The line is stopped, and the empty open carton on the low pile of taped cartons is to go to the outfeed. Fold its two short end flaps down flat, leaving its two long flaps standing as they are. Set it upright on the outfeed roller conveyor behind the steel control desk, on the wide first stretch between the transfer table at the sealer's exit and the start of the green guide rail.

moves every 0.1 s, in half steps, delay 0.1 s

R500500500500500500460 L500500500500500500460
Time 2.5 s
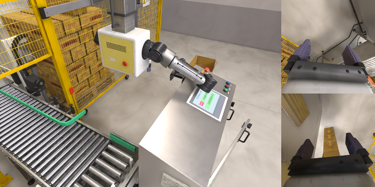C539 R583713560502600508414497552094e611662480 L523725632506600496514495401094e438678642

R498474503499506504460 L487500508501504496460
R496432509497518510460 L463500520501508488460
R494406515496524515460 L447500531502512484500
R492400514497526518460 L443500533503514482460
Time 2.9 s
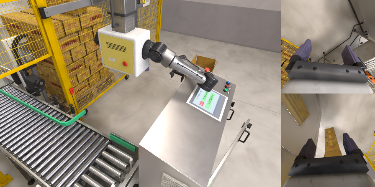C539 R582701562496600507421493561071e613659482 L516725636513599496508495400081e429677643

R498402513497528518460 L446500530503514482460
R504402511497528518460 L447500528501514481460
R512404511497528518461 L446498530501514481460
R518406509496530519500 L447498531503516480460
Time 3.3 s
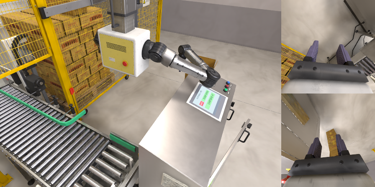C539 R582680564485599507436485576035e617653486 L504724642526596496497497400045e411674643

R521406508496530519500 L449500529503516480500
R523406509496530519500 L450500528503514480500
R517430507496522515500 L463498520502510487500
R508468503 L483500510502506494500
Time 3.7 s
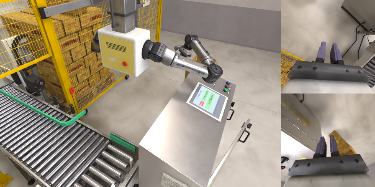C539 R587661566474596509455480587014e619647489 L494724648538592495486500401014e396669641

L499500502500502497500
hold
hold
B501500499
B504500496
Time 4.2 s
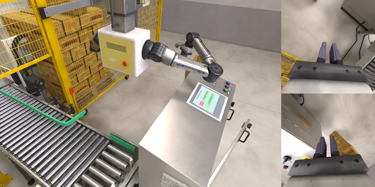C539 R587661566474596509456480587014e619647489 L494724648539592494485500401014e396669641

B507500492
B511500488
B516500484
B520500481
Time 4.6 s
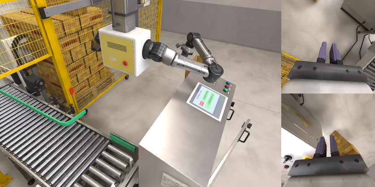C539 R590661566474596510458480589014e620647488 L499724650539592493483500402014e402669648

B523501477
B527502473
B531502469
B536503466
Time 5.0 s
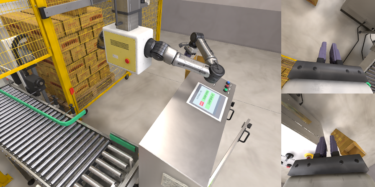C539 R597661567474596511465480591014e622647487 L513724658538592490476500403014e417669663

B539504463
B543506460
B547508457
B550510454
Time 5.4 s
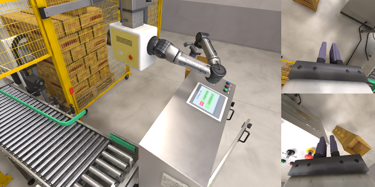C539 R608661568476596514476480595014e624647487 L535724668537592486465500406014e442669686

B553513452
B557516449
B560518447
B561521446
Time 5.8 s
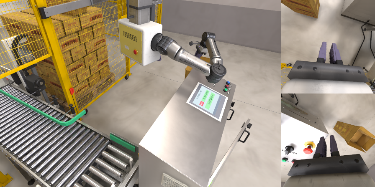C539 R621661572478596518490480597014e624647489 L564724682534592481451500413014e474669714

B562525444
B564529442
B564533441
B565537440
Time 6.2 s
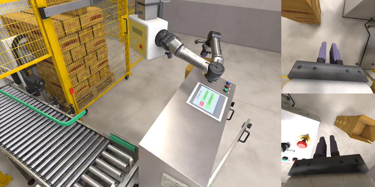C539 R634661578482596521507480598014e622647496 L596724695531592475437500422014e513669743

B564539440
B562542440
B560546439
B558548439
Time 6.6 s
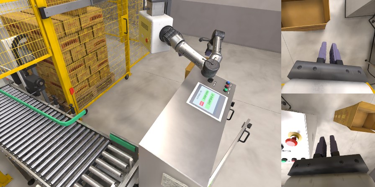C539 R645661585486596524524480595014e617647508 L629724708526592470424500435014e555669771

B555550440
B552552440
B549553441
B545554442
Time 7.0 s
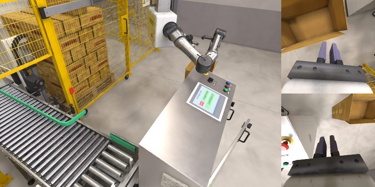C539 R651661594490596526541480589014e610647523 L657724718520592466414500450014e596669793

B541554444
B537553446
B533552447
B529550449
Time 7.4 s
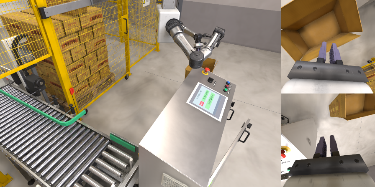C539 R654661603495596527554480582014e603647536 L678724724514592463407500463014e623669805

B526548451
B522546455
B519544457
B516540460
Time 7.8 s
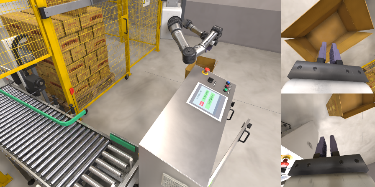C539 R654661611499596528565480573014e594647552 L696724727509592461403500477014e653669816

B513536463
B511533466
B509530469
B507526473
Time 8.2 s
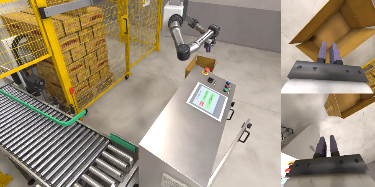C539 R652661618502596528574480565014e584647569 L708724729504592461401500489014e679669823

B505522477
B504519481
B504515484
B503511488
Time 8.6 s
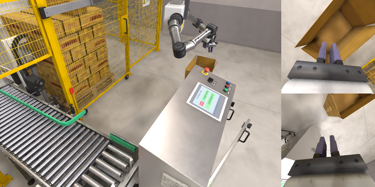C539 R650661623504596528578480560014e580647577 L713724729501592461400500496014e689669824

B500505492
B499501496
hold
hold
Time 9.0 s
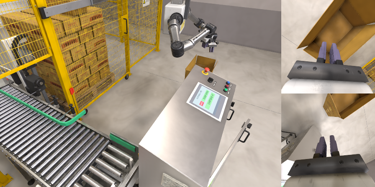C539 R648661623504596528579480558014e578647579 L714724728500592460400500498014e691669824

hold
hold
hold
hold
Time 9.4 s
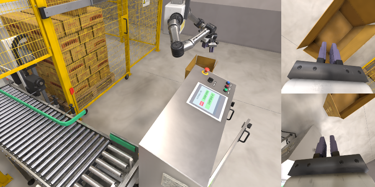C539 R649661623504596528579480558014e578647579 L714724728501592460400500498014e691669824

hold
R503514517508512503500 L506504519494504498500
R506528532515526506500 L510508537488508496500
R507540540518530506500 L512510551488510496500
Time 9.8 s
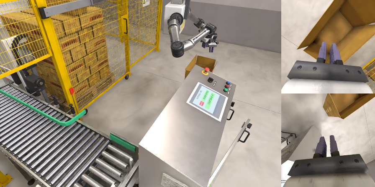C539 R649662624505596529581479555014e578648579 L715724729501591459400500499014e691668826

R507544540518530506500 L511510548488510496500
R509550539518530506500 L511512546486510495500
R509556539520530507500 L511514546486510495500
R507562538518530506500 L511518548487510498500
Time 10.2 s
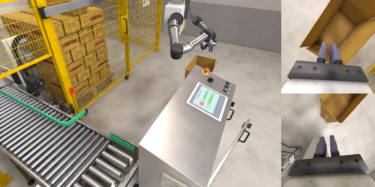C539 R651673634509590542593478529014e576655582 L718727741500586449400505508014e685663837

R508566536518530506500 L513520547487510498500
R509574539518530506500 L511522546486510495500
R509582539517530507500 L511522546486510495500
R510586537518530506500 L510522547488510496500
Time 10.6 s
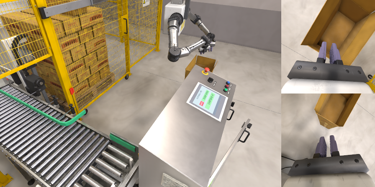C539 R653688642515585551598480505014e572664586 L720732751498581441401508514014e681660842

R508590536518530506500 L513524547486510495500
R507594535517528507500 L511526546486510495500
R508598533515528506500 L509526544488510496500
R509598532516526505500e479560549 L509526542488510496500
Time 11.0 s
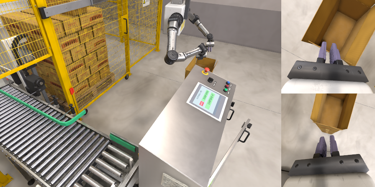C539 R655708650522578558597487481014e568676594 L722737761496575433403513520014e677662845

R507598530515526504500 L509530539491510496500
R506600529514524505500 L507534535491508496500
R507602525511522506500 L507536530490508497500
R506602522509518504500 L507542528492506497500
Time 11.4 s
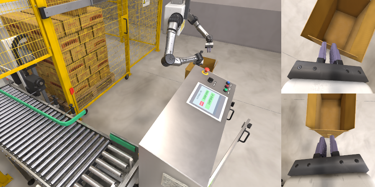C539 R656730657530572562592494462014e565687605 L724743769493569428405518526014e674667844

R506602519509516504500 L507546525494506498500
R504602518510516503500 L505550524494506498500
R504596515508514503500 L506546522494504498500
R500560510503508502500 L502530514
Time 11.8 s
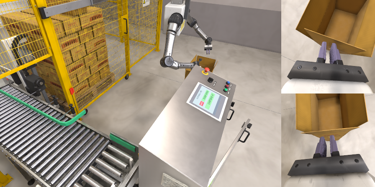C539 R658752661536568563587499451014e565696615 L726753774491565425406520529014e672674839

R500520503500504500500
L501502498
hold
hold
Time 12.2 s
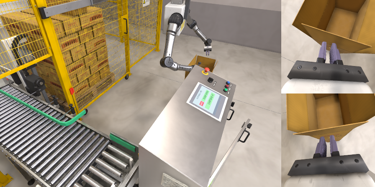C539 R658757662537568563586500449014e565697617 L726756776491565424407521529014e672675838

hold
R508526509 L496534489501502498500
R517552520 L489564474
R527546540 L478556456
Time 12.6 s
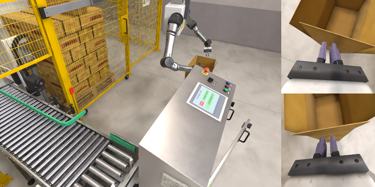C539 R660762664538568563586500449014e568700620 L725763773491565425407521530014e672680834

R534526555 L472532450
R538514566 L470522450
R539514569 L470522450502502501500
R538520563497500500500 L469528452503504502500
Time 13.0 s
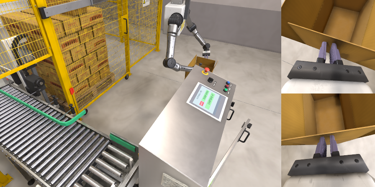C539 R667767677537568563586500449014e576706629 L718769762490565425407521531014e671685829

R534530558496500502500e540524554 L477530458504504501500
R531540553 L479536465504504501500
R527548545 L483538473
R519550531497500500500 L487538478503502502500
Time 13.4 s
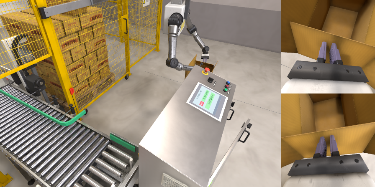C539 R674775688537569562586500449014e585710640 L714776755488567427408519534014e671689823

R512548521 L489536482503502502500
R508538513499500502500 L494532488503502502500
R504530508 L496526492503502500500
R504520505 L496518495
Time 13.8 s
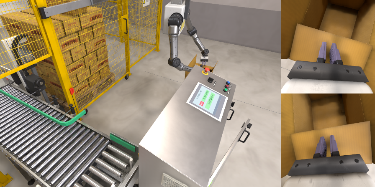C539 R676784692536570561586500449014e590711645 L712783752486569429408517535014e671693816

R503516502 L497514498
R502508501 L498510499
hold
hold
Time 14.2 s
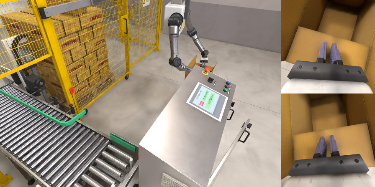C539 R677786692536570561586500449014e592711646 L712785751486569429408518536014e671694814

hold
R503474470502502504540 L497472530499504504540
R508444439508502506500 L498444560498510506500e510456567
R511430421511500508500 L498430576498512506500e510444577
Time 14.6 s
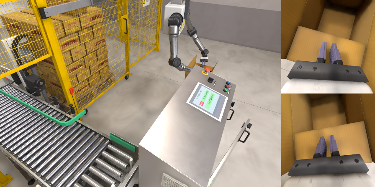C539 R677780685535570562585503448014e590710641 L711780758482568429409516538014e671690821

R510430423511500508500 L498428570496512505500
R508430422511500508500 L495430571495512506500
R507432423511500508500 L494432572497512508500
R510432423512502507500 L496432572498512506500
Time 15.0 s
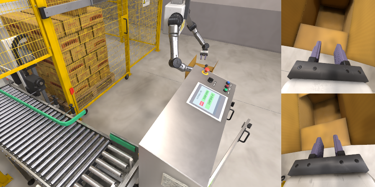C539 R679765669531567568585513449040e589705628 L711765773473566430412513546049e672678836

R515436426512502507500 L492436568496512505500
R533460442508500506500 L468460556496508505500
R554486458 L446486542498506503500
R571504471 L429504532
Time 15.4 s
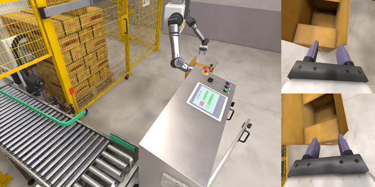C539 R686756656529564572584519449054e595701622 L704756785467564431415511551054e669669845

R571512475 L428512526
R545508486 L454510515
R515504496 L484504505
hold
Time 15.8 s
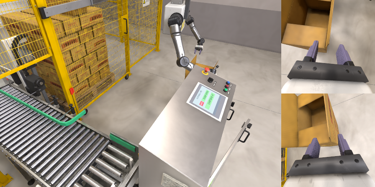C539 R696758653529563572584519449054e606700624 L695757789467564431415511551054e664667850

hold
R505512514 L495512486
R511526526 L489526472
R515532534 L485532464
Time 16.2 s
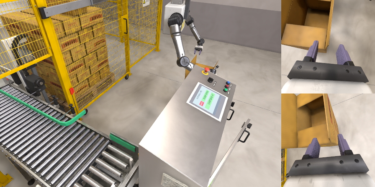C539 R696760655529564572584519449054e606700625 L694759787466564431415511552054e664668849

R515530534500500500460 L488530466502498501460
R515530534500500500460 L488530466502498501460
R512528531500500500460 L487528468500500500460
R506516519 L490518480501500498460
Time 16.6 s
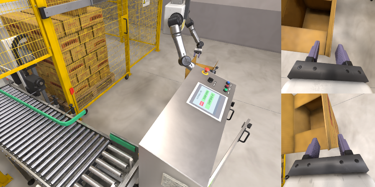C539 R700766662529563572584519449049e612702632 L691766779466564431415510551043e664674845

R502506507500500500460 L496506495501500498461
R502500501500500500464 L502500501
R500500500 L502500501
hold
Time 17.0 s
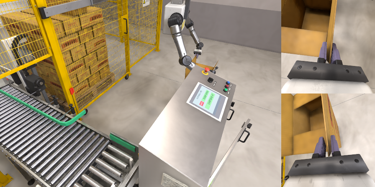C539 R700768664529563572584519449013e614702634 L690767778467564431415511551004e664676843

hold
hold
hold
R500482500 L500480500
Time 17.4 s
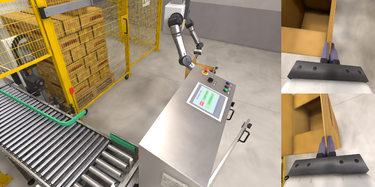C539 R700768663529563572584519449003e614702634 L690768778466564431415511551003e664676843

R500460500 L500460500
R502444501 L503444500
R500434500 L503434500
R500422500 L503422500
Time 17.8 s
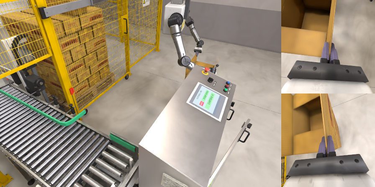C539 R700757663529564572584519449002e609702629 L690757778466564431415511551003e664668849

R500412500 L500412500
R502406501 L502406501
R502406501 L502406501
R501406498 L503406500
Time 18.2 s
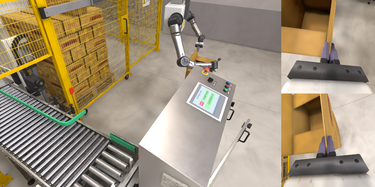C539 R700738664529564571584519449002e606699622 L690737778467564431415511551003e665653856

R501404498 L501406498
R500406500 L501406498
R500414500 L502412501
R500446500 L500444500
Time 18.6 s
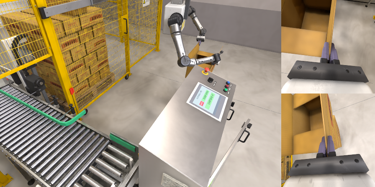C539 R700718663529564571584519449002e606695616 L690717778466564431415511551003e666637861

R500480500
hold
hold
R502500501503500500500
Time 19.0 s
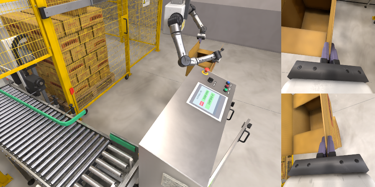C539 R700715663529564571584519449002e607694615 L690715778467564431415511551003e666635861

B500498505
B499494514
B498489524
B498485534
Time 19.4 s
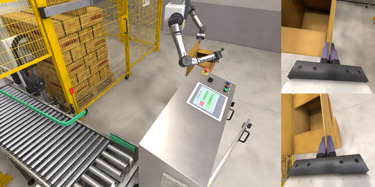C539 R701715665527564572585519451002e608694615 L688715779469565431414511549003e663635861

B496481543
L503498500497500500500 B494477551
L497500500 B493473558
L500500497 B491471565
